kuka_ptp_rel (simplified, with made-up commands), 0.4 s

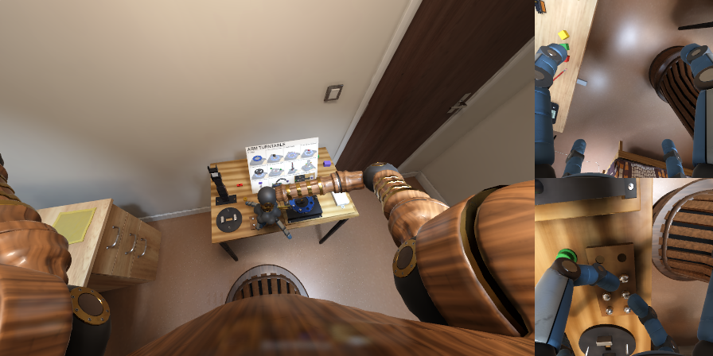R joints 39 57 -124 109 46 -75 -46, 440 -52 54, 0 0 -100, -68 73 0, 24, tips 0 -22 163, 146 0 157, 0 21 163, -146 0 158. L joints 40 89 94 130 -87 -89 -9, 0 675 420, 0 -1 -100, 95 -32 1, 195, tips 0 110 179, 110 0 179, 0 -110 179, -110 0 179. Torso joints 516. Base. Camera 105 -5 988, 54 -8 -84, -13 -99 0

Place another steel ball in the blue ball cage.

R: PTP_REL {A1 -0.64, A2 -0.10, A3 0.25, A4 -0.34, A5 0.23, A6 -0.26, A7 -0.22}
R: GRIP(23.7)
L: PTP_REL {A1 -0.01, A2 -0.02, A3 0.02, A4 -0.09, A5 0.00, A6 0.01, A7 0.10}
